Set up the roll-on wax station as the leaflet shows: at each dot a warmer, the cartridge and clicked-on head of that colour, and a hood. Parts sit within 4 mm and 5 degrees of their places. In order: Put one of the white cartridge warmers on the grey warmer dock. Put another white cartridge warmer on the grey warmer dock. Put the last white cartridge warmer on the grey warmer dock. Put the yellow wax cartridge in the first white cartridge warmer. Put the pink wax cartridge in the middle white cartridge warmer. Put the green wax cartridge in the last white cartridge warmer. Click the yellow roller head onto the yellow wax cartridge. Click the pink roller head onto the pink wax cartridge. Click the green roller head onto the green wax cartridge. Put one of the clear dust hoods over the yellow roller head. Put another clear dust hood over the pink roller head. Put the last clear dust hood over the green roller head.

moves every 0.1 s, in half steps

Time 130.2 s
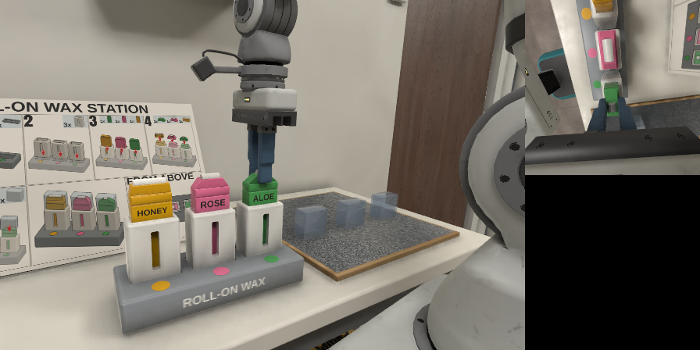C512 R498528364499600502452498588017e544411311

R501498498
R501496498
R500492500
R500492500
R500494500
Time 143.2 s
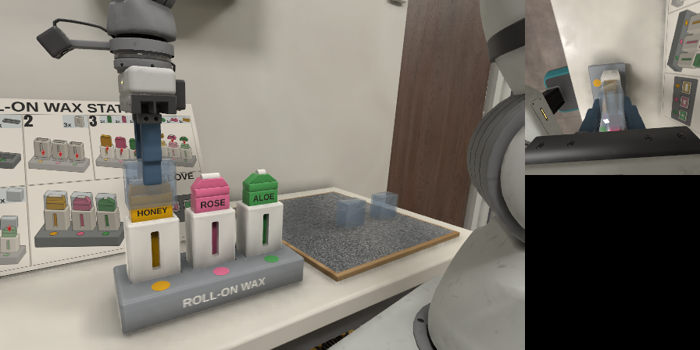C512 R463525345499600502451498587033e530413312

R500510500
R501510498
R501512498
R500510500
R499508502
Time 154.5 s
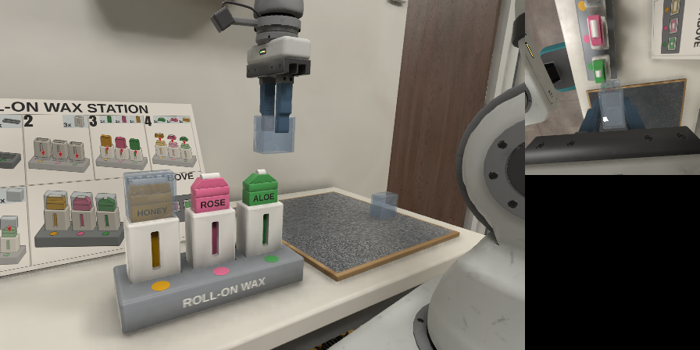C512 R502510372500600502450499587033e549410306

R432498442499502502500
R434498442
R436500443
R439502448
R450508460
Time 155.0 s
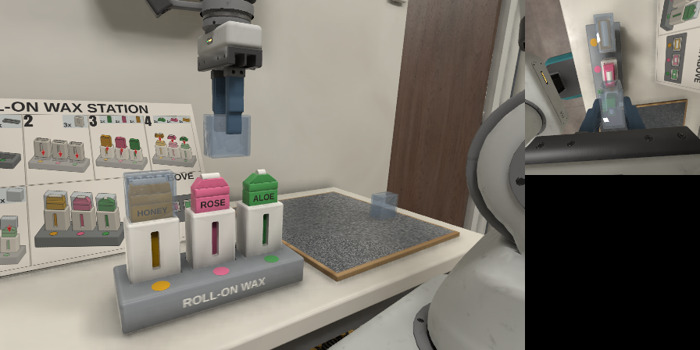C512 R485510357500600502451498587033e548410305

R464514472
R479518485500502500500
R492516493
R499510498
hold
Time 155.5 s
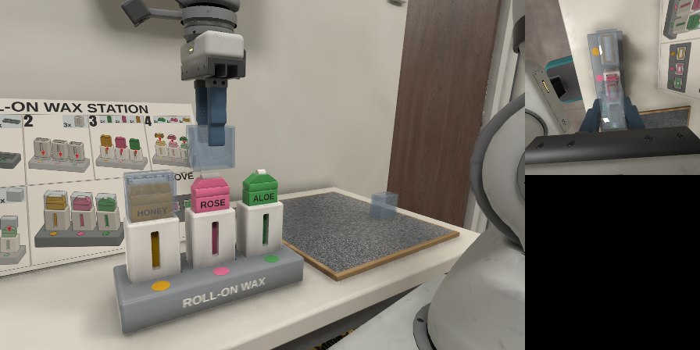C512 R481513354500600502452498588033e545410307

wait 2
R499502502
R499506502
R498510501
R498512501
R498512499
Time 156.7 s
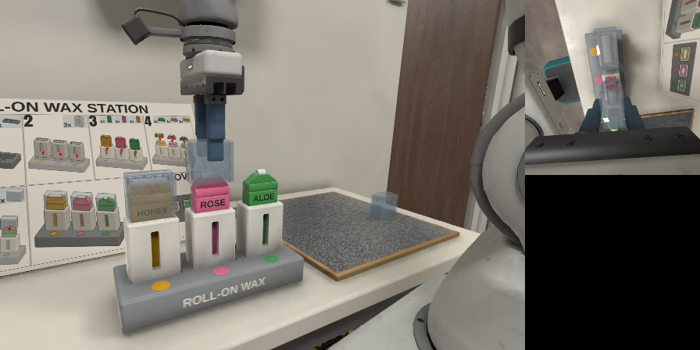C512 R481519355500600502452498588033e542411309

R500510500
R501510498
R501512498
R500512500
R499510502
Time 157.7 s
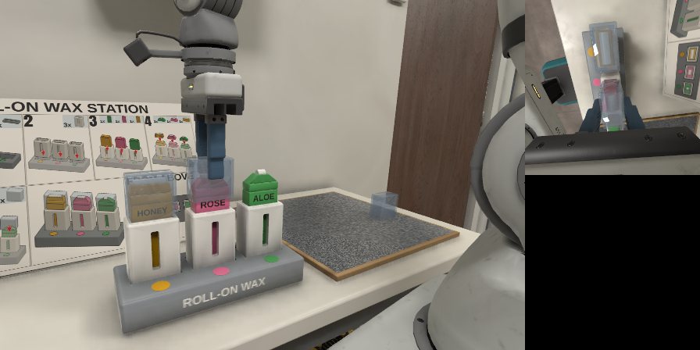C512 R481524355500600502452498588033e539411311

R500510500
R500512500
R500512500
R500510500
R500508500
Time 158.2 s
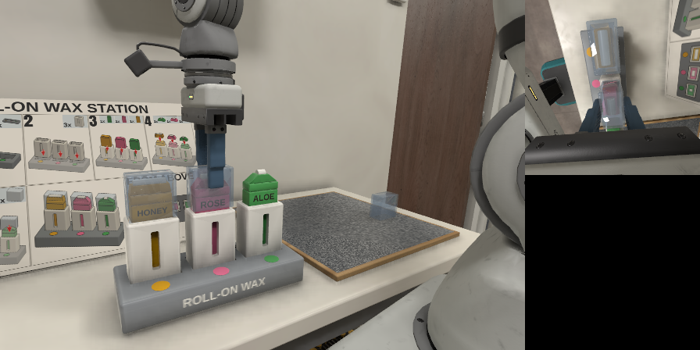C512 R481528355500600502452498588033e537412312

R500506500
R500500500
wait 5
R500500500500500500523
hold
hold
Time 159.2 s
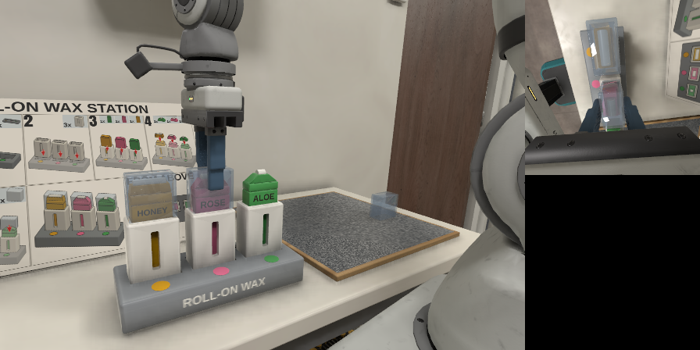C512 R481528355500600502452498588037e537412313

hold
hold
hold
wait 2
R500492500
R502482499
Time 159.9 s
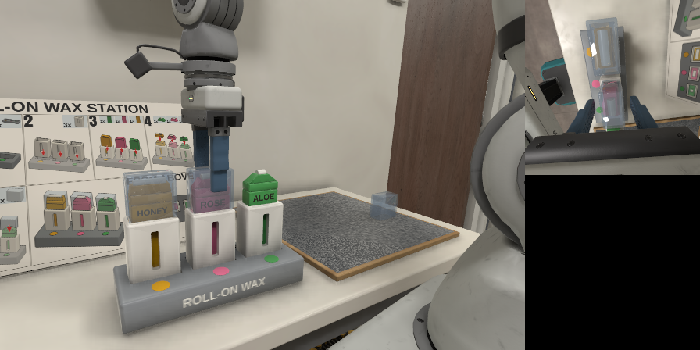C512 R481528355500600502452498588056e537412312

R502468499
R504460501
R517456513
R533458529
R554472543
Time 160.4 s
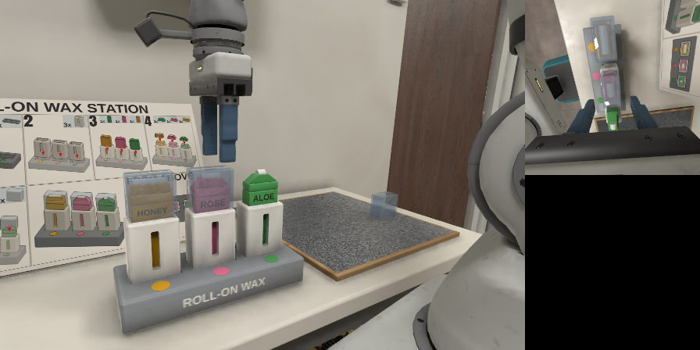C512 R485517358499600502452498588056e544410308

R567490554500498500500
R572498558
R572500558
R573502556
R571504555501498498500
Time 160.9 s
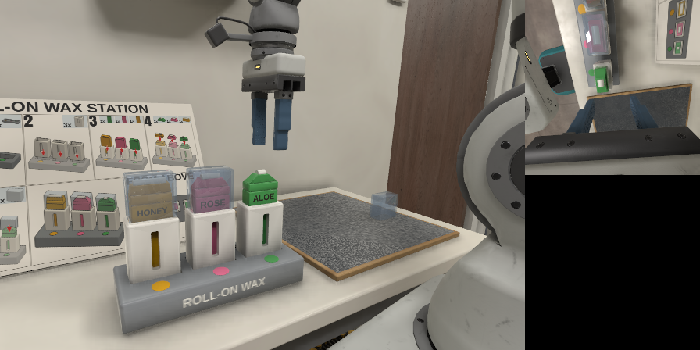C512 R504516373499600501451498587056e548410308

R570506557
R570510559
R570514559
R570518557501498498500
R570518557
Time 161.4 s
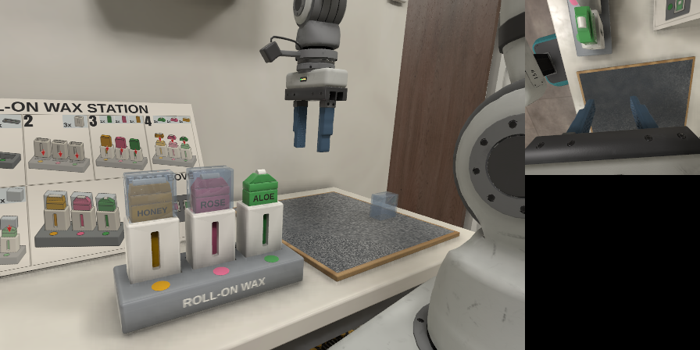C512 R522519388499600501450499587056e547411315

R571518555
R571518555502498501500
R571522555
R570522557
R570520557501498498500
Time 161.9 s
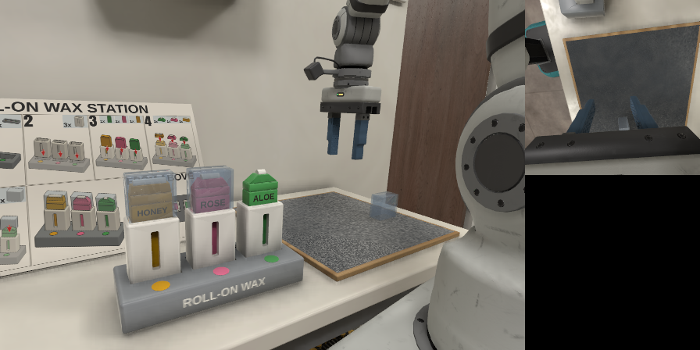C512 R541524403498600501449498586056e549413328

R570518557
R571518555
R569518554
R569518554501498498500
R569518556
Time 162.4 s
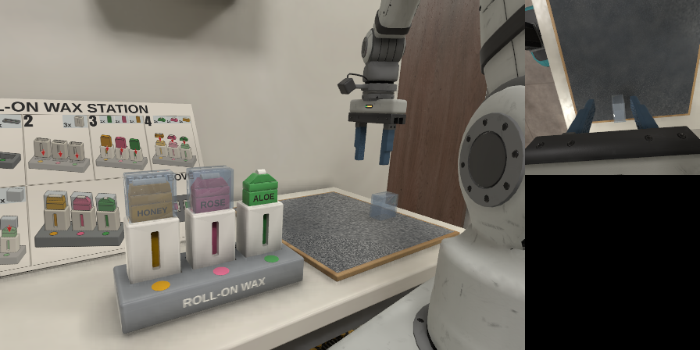C512 R560529417499600501448499585056e554418342

R567520556
R556532548
R543544536
R523548520
R508544507
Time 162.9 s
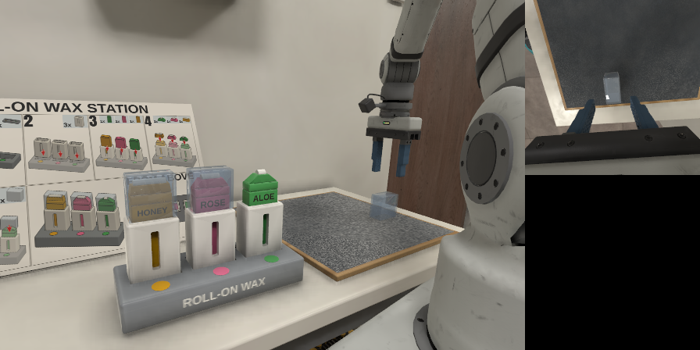C512 R574538429499600501447499585056e560426355

R500534500
R500522500
R500510500
hold
hold
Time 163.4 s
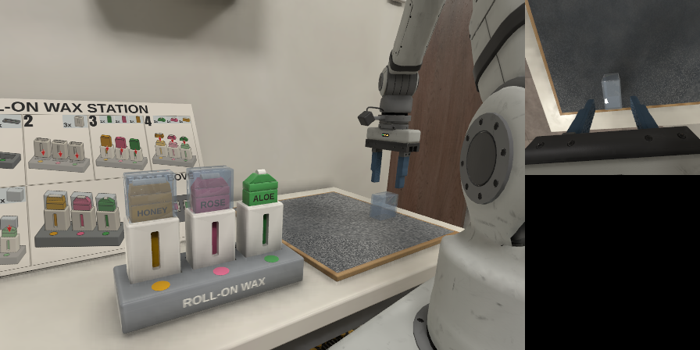C512 R574543429500600501447499585056e561428358

hold
R500504500
R498508499
R498516499
R501524498
R500528500
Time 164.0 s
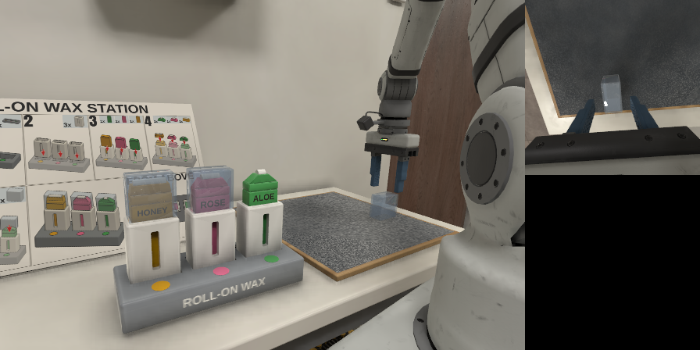C512 R574547428500600501447499585056e561429360

R498530499
R496528499
R498526499
R498518499
R498510499
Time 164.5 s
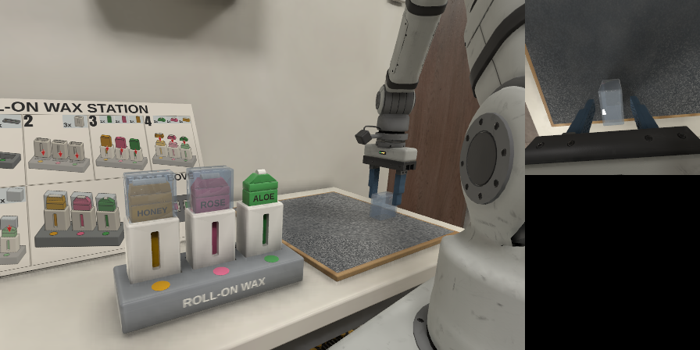C512 R573554428500600501447499585056e561432363

R500504500
R500502500
hold
hold
R500500500500500500495
hold
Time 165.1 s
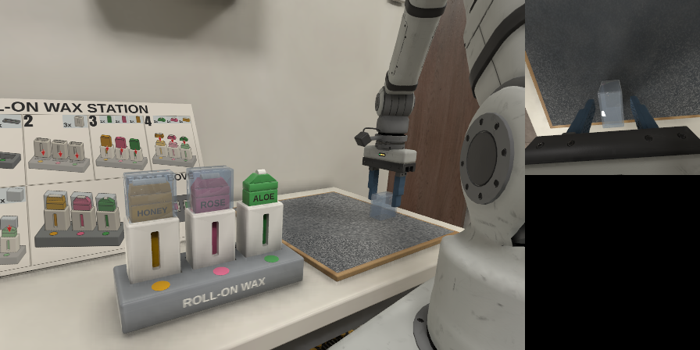C512 R573555428500600501447499585056e561432364

hold
hold
R500498500500500500495
hold
R500500500500500500495
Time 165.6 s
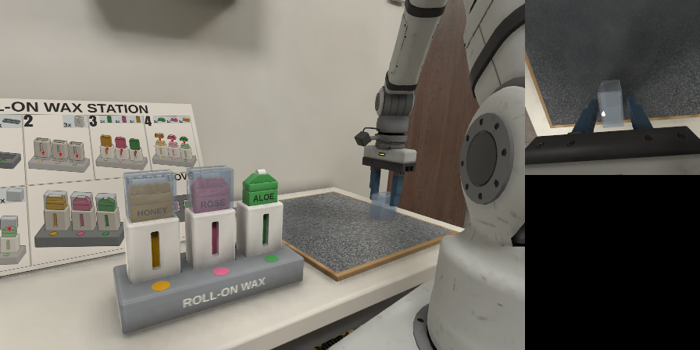C512 R573554428500600501447499585042e561432364

R500500500
R500500500500500500495
hold
R500500500500500500495
hold
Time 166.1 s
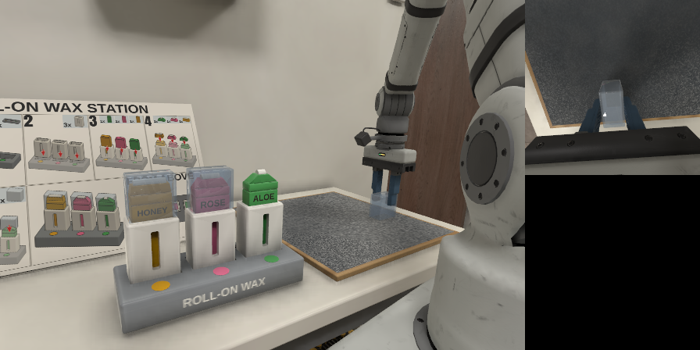C512 R573554428500600501447499585033e561432364

R500500500500500500495
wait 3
R501492498
R502484499
R502472501
R499460502
R500444500
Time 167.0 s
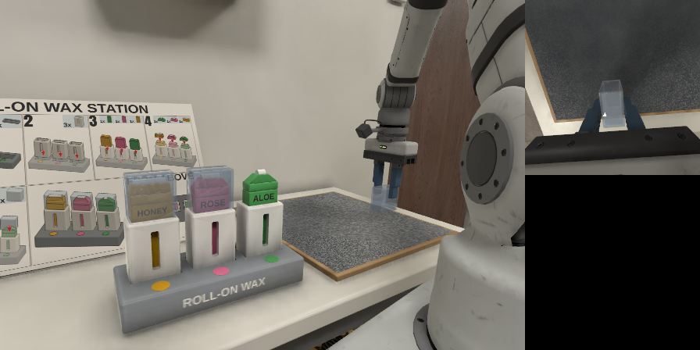C512 R573549429500600501447499585033e561430361

R499432496
R490426486500500500504
R475428478
R459442464
R447456455
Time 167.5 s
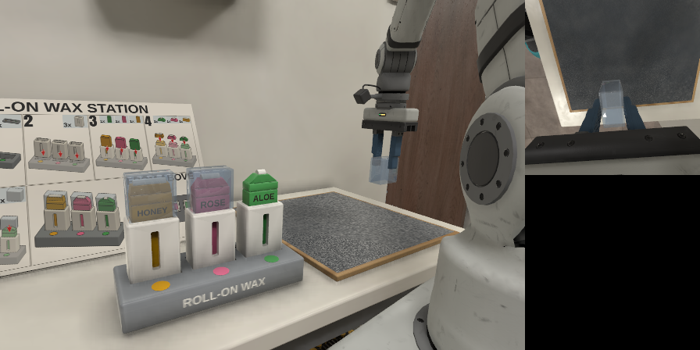C512 R568531424500600502447498585032e557421348

R440464448
R435468447
R435472447499502502500
R437474447
R439472448
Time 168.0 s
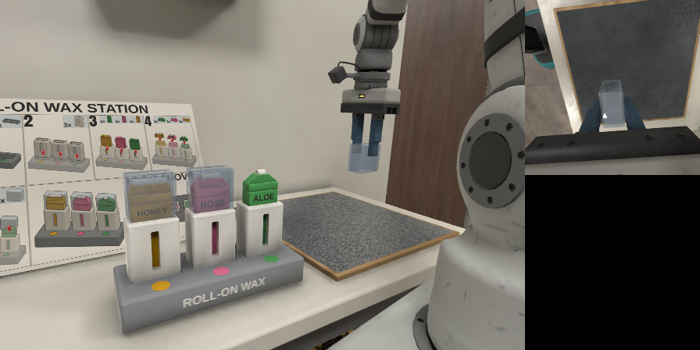C512 R551523410500600502448498586032e551415332

R439472448500502500500
R437472447
R435470447498502501500
R437470447
R436470449
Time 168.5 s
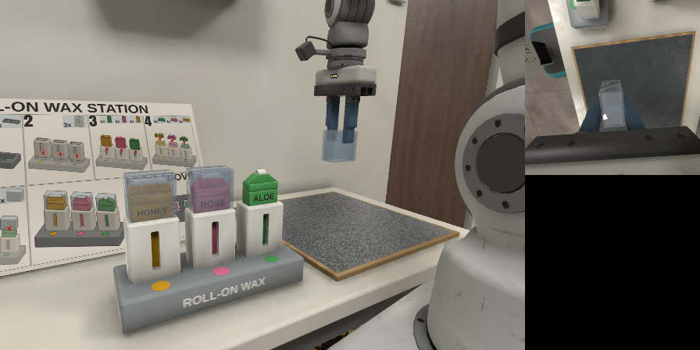C512 R534515395500600502450498586032e549411317

R437474445500502500500
R438478443
R437484445499502502500
R435490445
R433494444
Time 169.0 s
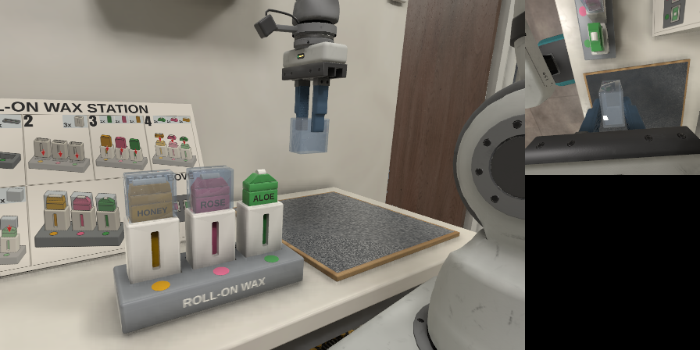C512 R517510380500600502451498587032e550410305

R434498442
R437502445499502502500
R444504450
R454508459
R468514469
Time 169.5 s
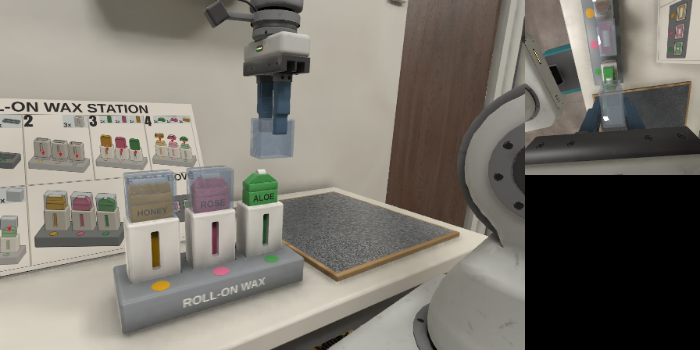C512 R501510366500600502452498588032e551410302

R482516484
R494514494498500499500
R498508499
hold
hold
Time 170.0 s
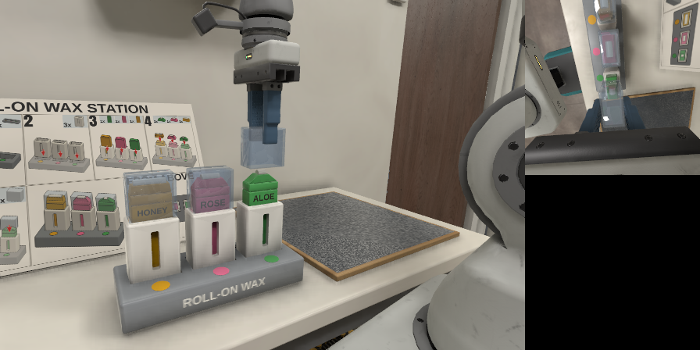C512 R499513364500600501452499588032e550410304

hold
R498502499
R497506497
R495508494
R497508497
R498510499
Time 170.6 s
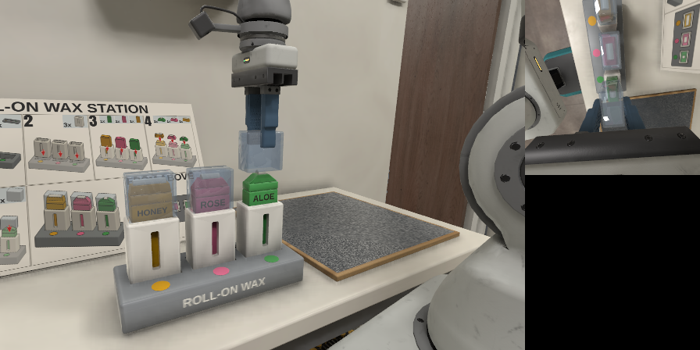C512 R498515363500600501452499588032e550410304

R500512500
R500512500502498501500
R502512501
R502510501500500500500
R501510502
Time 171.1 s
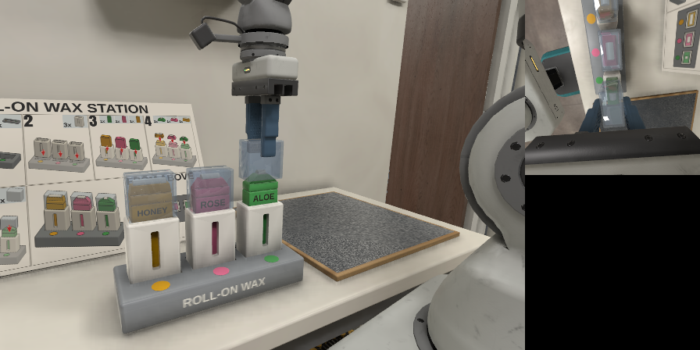C512 R498518364500600502451498587032e549410305

R500510500
R501510498
R501510498
R500510500
R499510502
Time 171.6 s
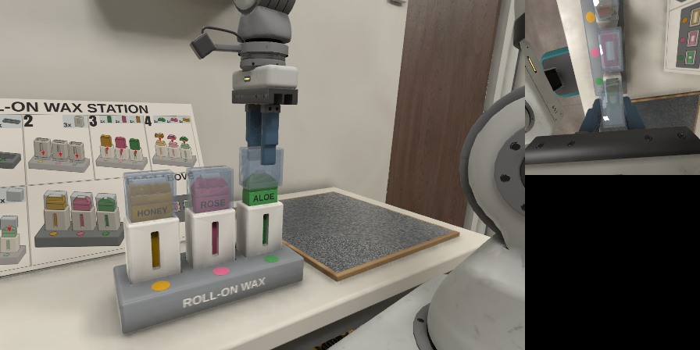C512 R498521364500600502451498587032e547410307

R500512500
R500512500
R500512500
R500512500
R500510500
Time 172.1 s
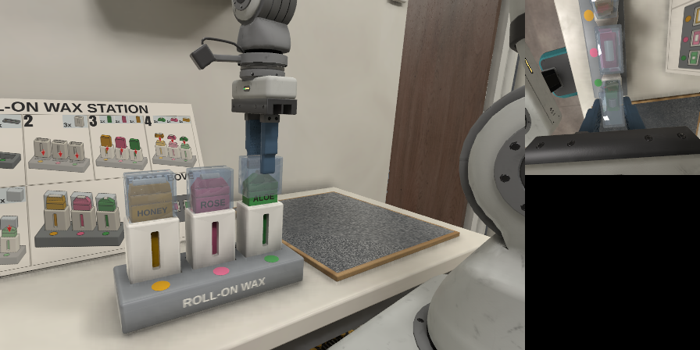C512 R498524364500600502451498587032e546410309

R500510500
R500510500
R500508500
R500508500
R502508501
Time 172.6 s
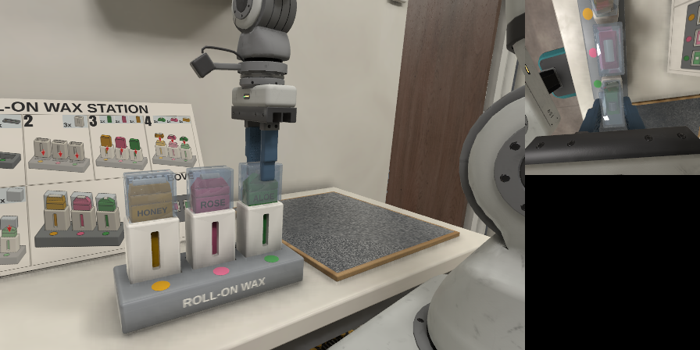C512 R498527364500600502451498587032e544411310

R500506500
R500500500
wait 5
R500500500500500500523
hold
hold
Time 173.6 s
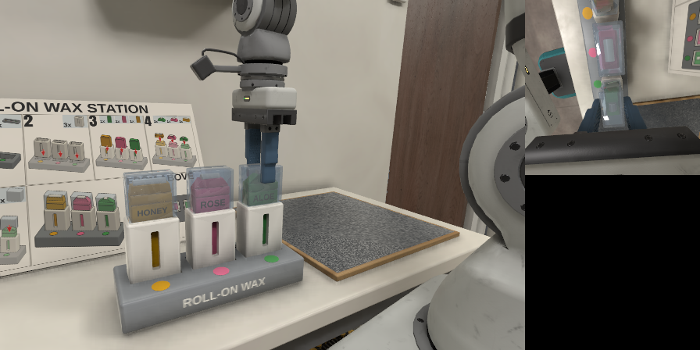C512 R498527364500600502451498587039e544411310

hold
hold
hold
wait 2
R500492500500500500540
R500482500500500500540
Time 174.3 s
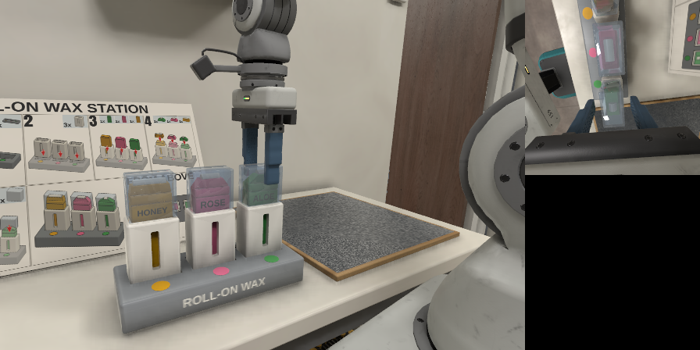C512 R498527364500600502451498587058e544411310

R500468500500500500540
R501454502500500500540
R505440506500500500534
R506434514
R518446537
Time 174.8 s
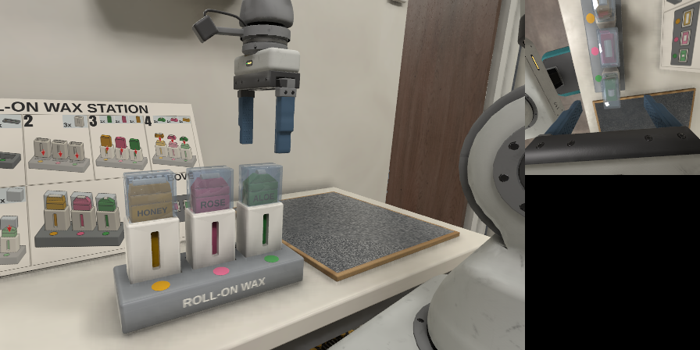C512 R499514365499600502451498587103e550410304

R529464561
R536482576
R537492578
R540500581
R541502584
